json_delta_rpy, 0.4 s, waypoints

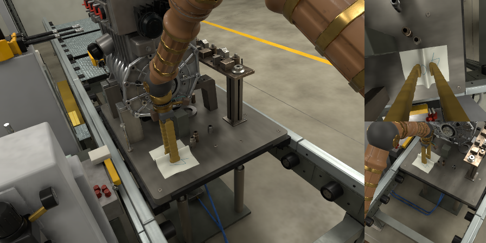R 994 81 622, 0 0 -100, -100 5 0, 31. Camera 252 348 1327, 75 -33 -58, -48 -87 -12

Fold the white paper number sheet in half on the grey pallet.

{"arm": {"position": {"x": 0.2, "y": 0.1, "z": 7.7}, "grip": 0.09}}
